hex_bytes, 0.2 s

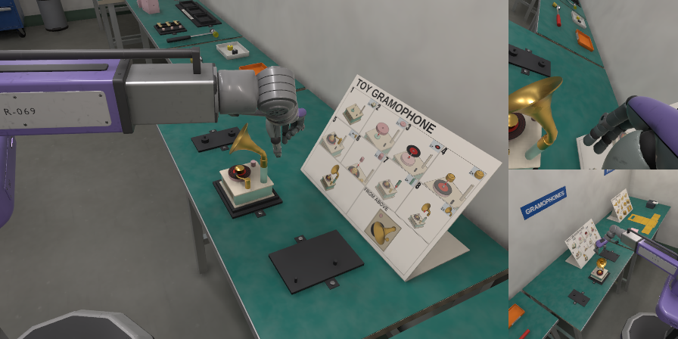R 54 498 720, 6 100 4, 20 -6 98, 32, tips 15 24 122, 24 71 123, 6 71 123, -9 31 78, -18 32 69. Base. Camera 692, 0 62 79, 100 1 0

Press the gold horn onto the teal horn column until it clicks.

7CF6477057C96CE7AEA69800800800800800800800800800800800800800800800800800800
